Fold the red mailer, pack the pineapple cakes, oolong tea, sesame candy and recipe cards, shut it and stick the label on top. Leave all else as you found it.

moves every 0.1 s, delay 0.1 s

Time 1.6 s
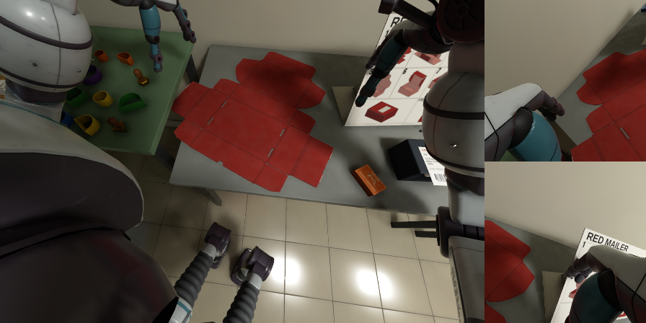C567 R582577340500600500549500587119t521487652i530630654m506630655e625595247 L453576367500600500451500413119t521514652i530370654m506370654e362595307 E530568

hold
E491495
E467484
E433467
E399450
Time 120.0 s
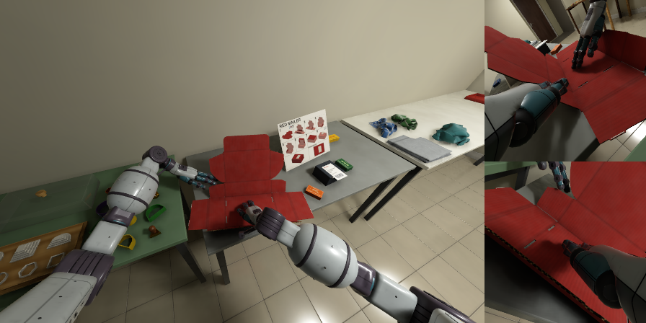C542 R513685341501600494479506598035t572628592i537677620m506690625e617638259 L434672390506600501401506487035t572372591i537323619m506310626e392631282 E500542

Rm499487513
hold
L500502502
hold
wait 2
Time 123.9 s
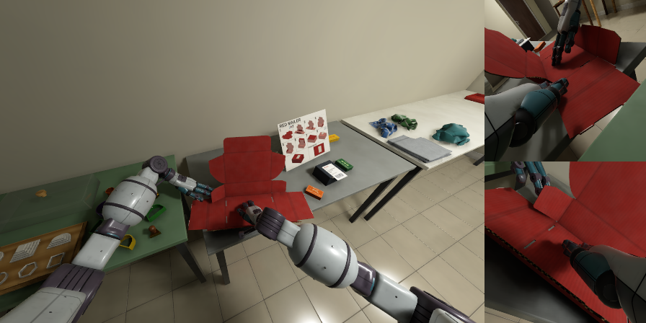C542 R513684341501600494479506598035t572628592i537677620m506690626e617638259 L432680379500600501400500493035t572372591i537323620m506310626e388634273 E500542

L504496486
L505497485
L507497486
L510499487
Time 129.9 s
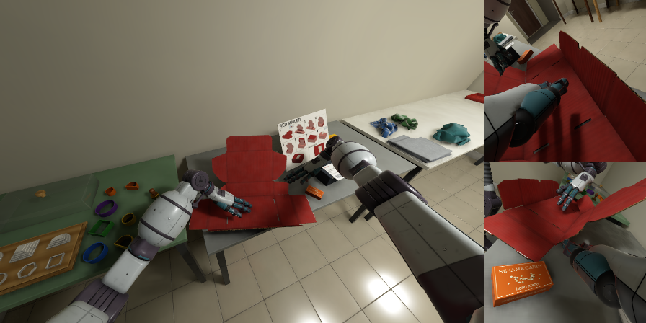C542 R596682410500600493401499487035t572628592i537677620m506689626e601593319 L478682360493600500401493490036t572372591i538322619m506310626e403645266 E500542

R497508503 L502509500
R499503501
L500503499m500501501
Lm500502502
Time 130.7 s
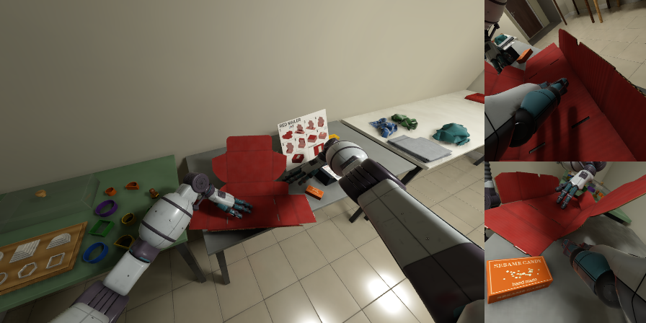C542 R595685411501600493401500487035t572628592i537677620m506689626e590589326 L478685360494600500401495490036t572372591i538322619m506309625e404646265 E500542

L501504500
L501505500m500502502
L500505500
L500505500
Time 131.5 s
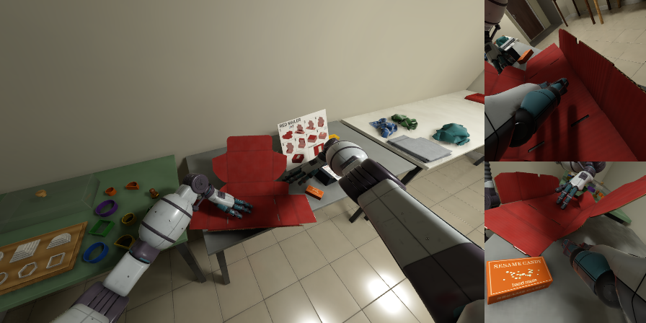C542 R595685411501600493401500487035t572628592i537677620m506689626e590589326 L479686360496600501401496490037t572372591i538322619m507308623e404646264 E500542

Lm499506507
hold
Lm500508508
Lm500508509
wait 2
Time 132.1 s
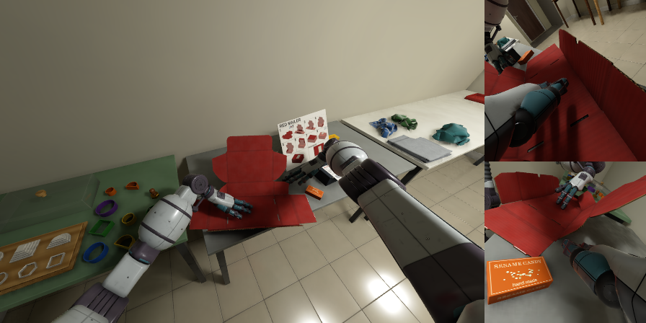C542 R595685411501600493401500487035t572628592i537677620m506689626e590589326 L479686360497600501401497490036t572372591i538322619m507309623e404646264 E500542

R498501500e522514486 L500505500m499509510
R496500496501501500500e543527470 L500506500
R495501490502502500500 Lm499509511
R493497489503503501500 L500505499m499510511
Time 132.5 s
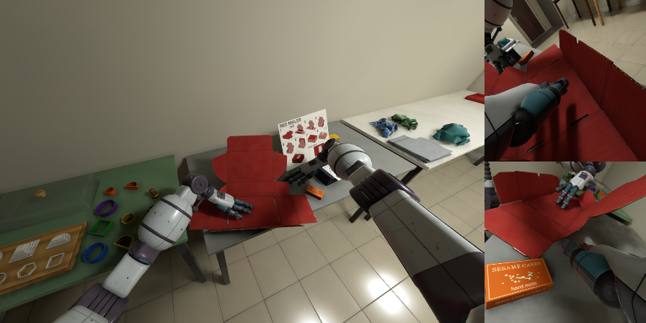C542 R594685409502600494401501488035t572628592i537677620m506689626e598594321 L479686360498600501400498490037t572372591i538322619m507309623e404647263 E500542

R490499488503503501500 Lm499510511
R489500488502503501500 L499508499
R490499488502503501500
R493498487502503502500
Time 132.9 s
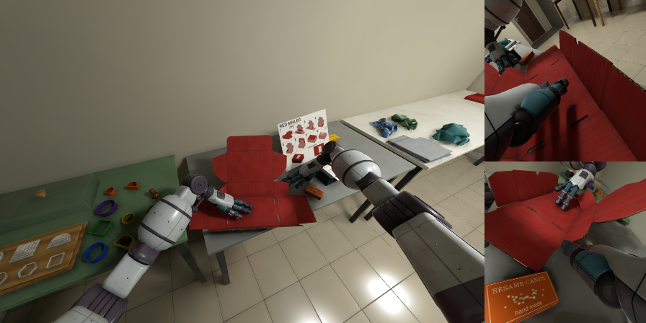C542 R590684405502600497400502492035t572628592i537677620m506689626e612602308 L479686360498600501400499490036t572372591i538322619m506309625e404647263 E500542

R496497486502502502500
R498496486
R499495487 Lm500510511
R501495487
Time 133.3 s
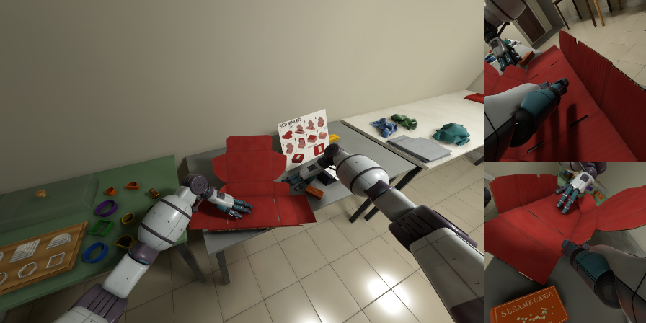C542 R588682399501600500400501494035t572628592i537677620m506689626e621606299 L479686360499600502400499490036t572372591i538322619m506309625e403647263 E500542

R502495487 Lm500511511
R502495486 Lm500510510
R501495487 Lm500511511
R501495486i501500499 Lm500511511
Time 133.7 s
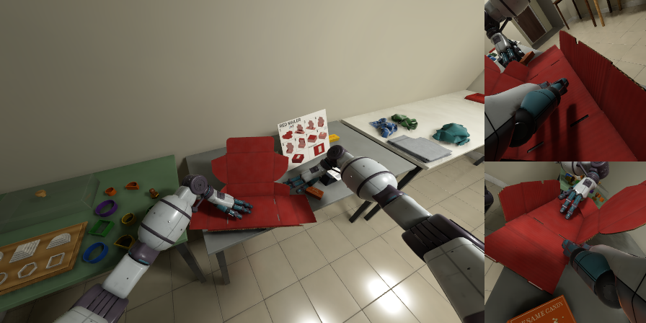C542 R589680393501600500400501494035t572628592i537677620m506689626e626606293 L479686360499600501400499490036t572372591i538322619m506309624e403647263 E500542

R500495487 L499507500m500512512
R500496486i502501499
R499497486i502500500
R499497486
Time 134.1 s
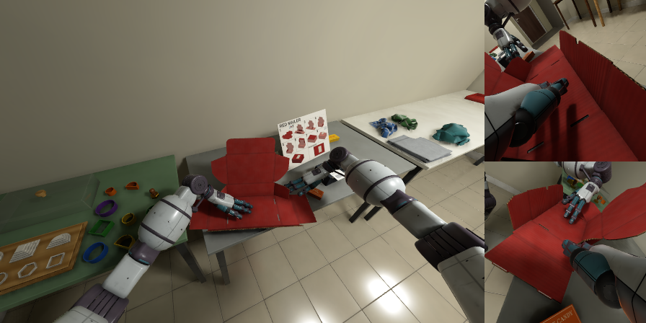C542 R589678387501600500400501495035t572628592i537677620m506689626e632607286 L479686360499600502400499490036t572372591i538322619m506310625e404647263 E500542

R499498486i502501499e512497488 Lm500512512
R498497486i502501499 Lm500512513
R497497486
R495497486i501501499
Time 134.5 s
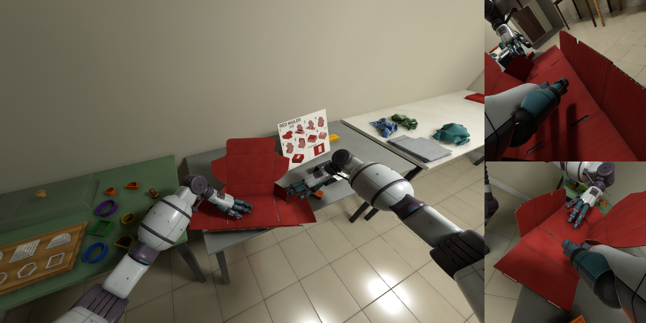C542 R588676381501600500400501494035t572628592i538677620m506689626e637606280 L479686360499600502400499490036t572372591i538322619m507310625e404647263 E500542

R494499487
R493499488 Lm500513513
R491500489i500501499
R489500490m500500501
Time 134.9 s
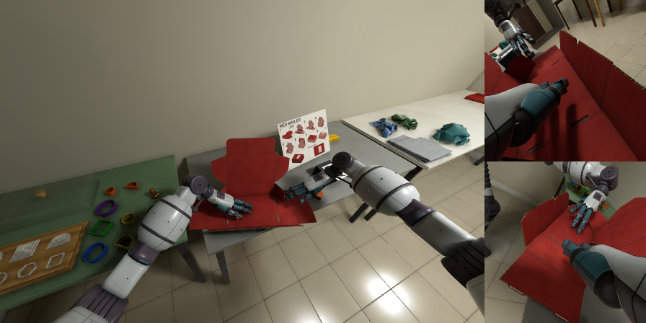C542 R585676376501600500400501494035t572628592i539678619m506689626e639606277 L479686360499600502400499490036t572372591i538322619m507310625e404647263 E500542

R488501492i499500500m501500501 Lm499513513
R487502493i499499501m501501499
R486503495
R485503496
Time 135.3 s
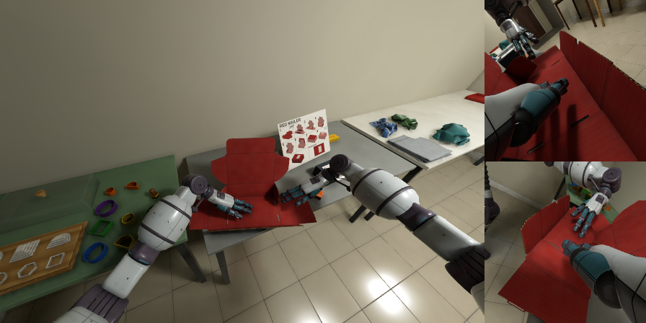C542 R580676372500600499400500494035t572628592i538677619m506689627e640607275 L479686360499600502400499491036t572372591i538322619m506310626e404647263 E500542

R485503498
R485503500
R485503502m501501499
R486503503 Lm500513513
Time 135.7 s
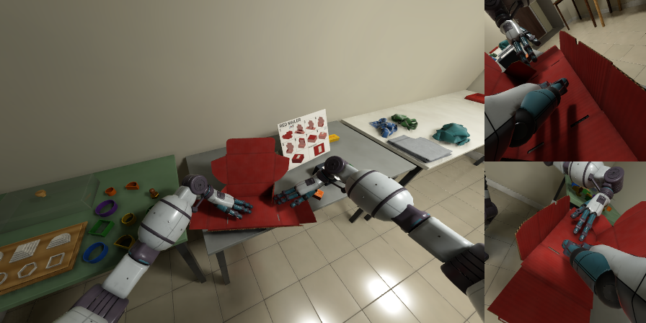C542 R574677372500600499400500494035t572628592i538677619m506689626e638609275 L479686360499600502400499491036t572372591i538322619m506310626e404647263 E500542

R489503503m501501498
R492502502m500501499
hold
R498501501
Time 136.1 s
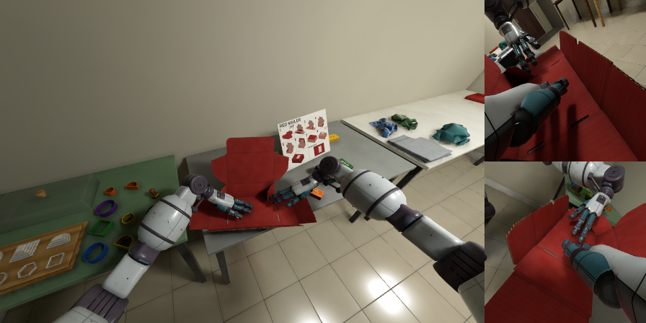C542 R570678372500600499400500494036t572628592i538677619m507690625e637610276 L479686360499600502400499491036t572372591i538322619m506310626e404647263 E500542

hold
Rm499500500
hold
hold
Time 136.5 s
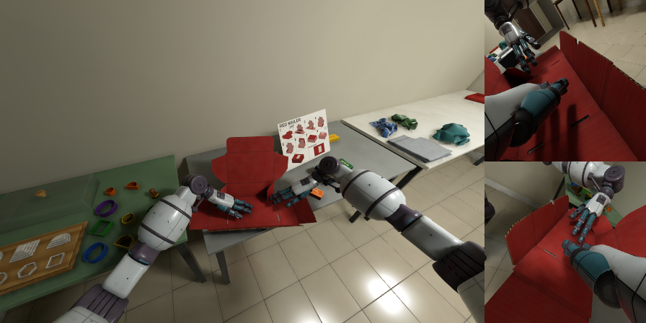C542 R570678372500600499400500494036t572628592i538677619m507690625e636610276 L479686360499600502400499491036t572372591i538322619m506310626e404647263 E500542

Rm499499501
hold
R500502501
hold
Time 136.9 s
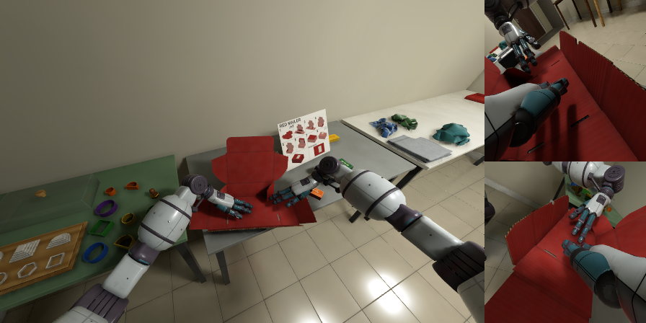C542 R570678372500600500400500494035t572628592i538677619m506690626e636610276 L479686360499600502400499491036t572372591i538322619m506310626e404647263 E500542

hold
hold
R507499501
R514497501m499500500
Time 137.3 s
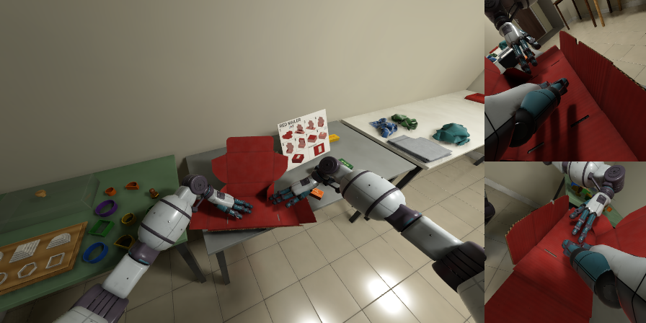C542 R571678372500600500400500494035t572628592i538677619m506690626e637610276 L479686360499600502400499491036t572372591i538322619m506310625e404647263 E500542

R522495502 Lm500514513
R527495502e510489496
R530496503
R530497503 Lm500514514
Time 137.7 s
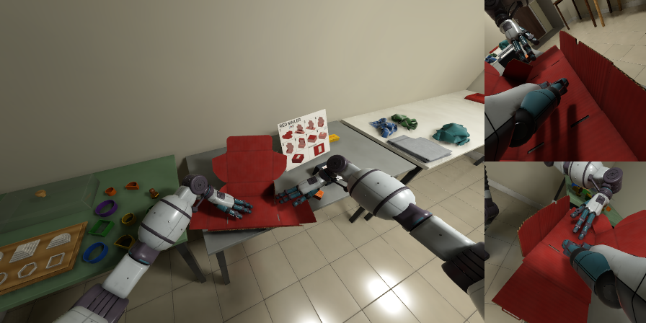C542 R579676373500600500400500494035t572628592i538677619m506689626e639608275 L479686360499600502400499491035t572372591i538322619m506311626e404647263 E500542

R530499501m501500500
R529499499
R527499492
R524499486
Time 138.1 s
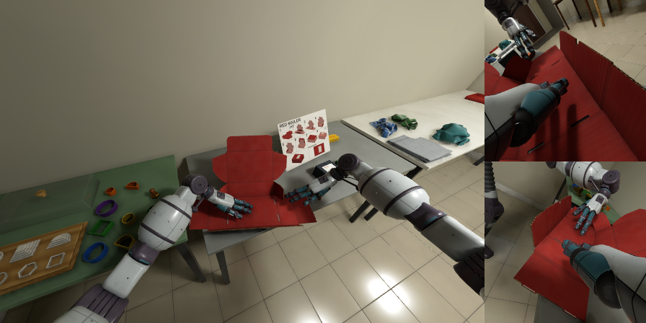C542 R592675372500600500400500494035t572628592i538677619m506689626e643605273 L479686360499600502400499491036t572372591i538322619m506310625e404647263 E500542

R522498481
R520499478
R518500477
R516500476
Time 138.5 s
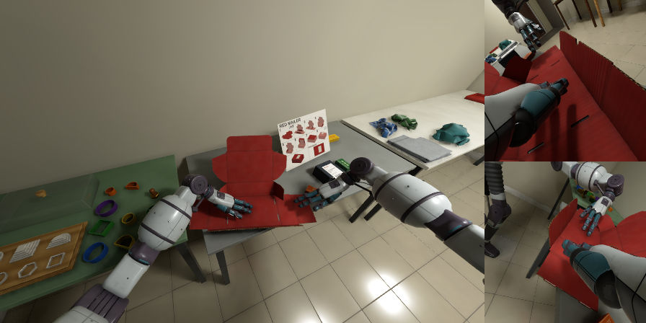C542 R600674364500600500400500494035t572628592i538677619m506689626e649601266 L479686360499600502400499491036t572372591i538322619m506311626e404647263 E500542

R512501475e517486478 Lm500513514
R509501473
R506501471
R504500471 Lm499512513
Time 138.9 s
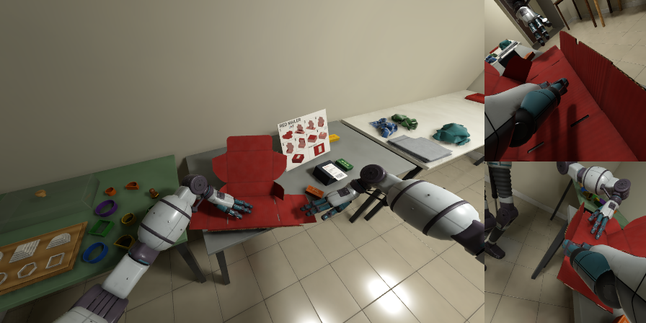C542 R605674351501600500400501494035t572628592i538677619m507689626e657594253 L479686360499600502400499490036t572372591i538322619m506310626e404647263 E500542

R503502470 Lm499512512
R504503470
R504502471 Lm499513513
R502502472 Lm500512512
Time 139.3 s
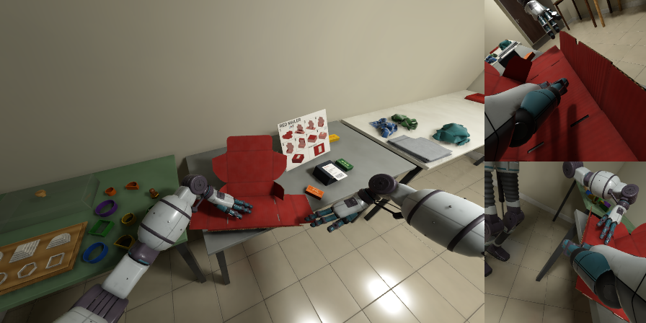C542 R607675340501600500400501494035t572628592i538677619m507689626e661589246 L479686360499600502400499491036t572372591i538322619m506310626e404647263 E500542

R496505475
R489508479
R481511488 Lm500512512
R477513497
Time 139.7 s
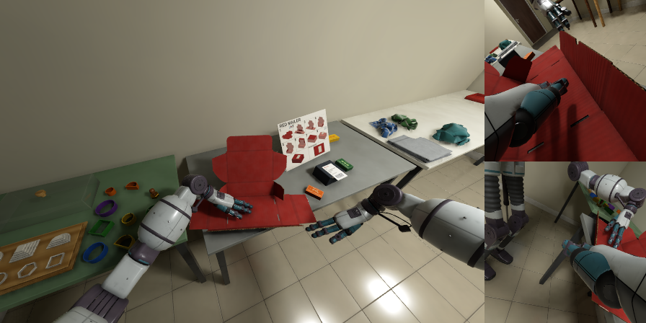C542 R604677331501600500400501494035t572628592i538677619m507689626e665584239 L479686360499600502400499490036t572372591i538322619m506310626e403647263 E500542

R479512501 Lm500513512
R484508502
R492504501
hold
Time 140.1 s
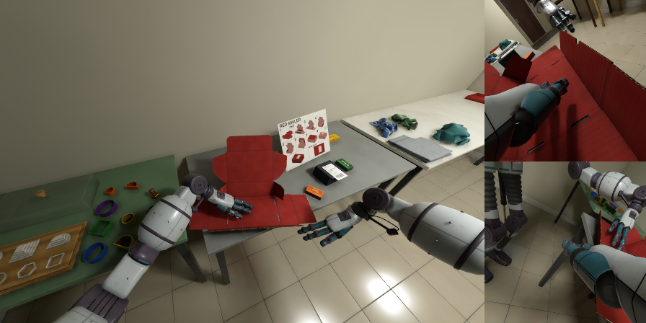C542 R596681330500600499400500494035t572628592i538677619m507689626e663588240 L479686360499600502400499491036t572372591i538322619m506310625e404647263 E500542

hold
R500499503 Lm500513513
R499497507
R499495511
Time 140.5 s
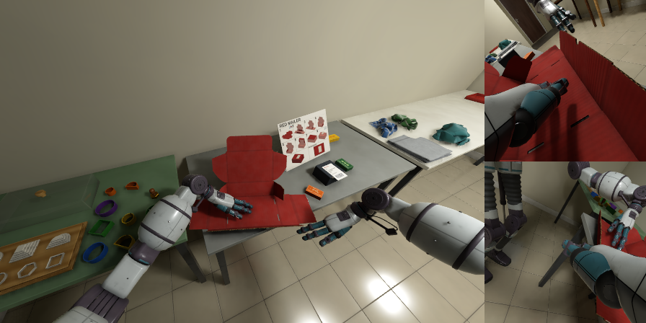C542 R596680331500600499400500494035t572628592i538677619m507689626e662589241 L479686360499600502400499490036t572372591i538322619m506310625e404647263 E500542

R498494513
R498493514
R498493513
R497494514e497501510
